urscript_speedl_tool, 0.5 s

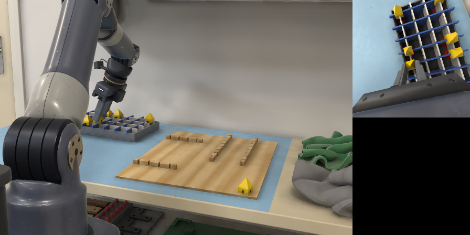R -234 309 1284, -39 91 16, 39 0 92, 23. Base. Camera 1171, 0 23 97, 100 -2 0

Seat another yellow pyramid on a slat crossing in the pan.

speedl(in_tool([-0.003, -0.002, 0.004, 0.00, 0.00, 0.00]), a=5)
rq_move(219)
set_base([0.000, 0.000, 0.000])
